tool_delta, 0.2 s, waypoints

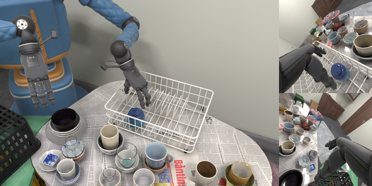R -317 568 664, 0 100 0, 36 0 -93, 96, tips 17 -13 122, 29 106 124, 6 107 125, -18 107 121. L -13 732 813, 3 100 3, -69 0 72, 96, tips 17 12 122, 29 -105 124, 6 -107 125, -13 -41 66. Camera 900, 0 65 76, 100 0 0

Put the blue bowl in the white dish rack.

R500500500500500500500 L500500482500500500500t500500500i500499499m500500500r500500500
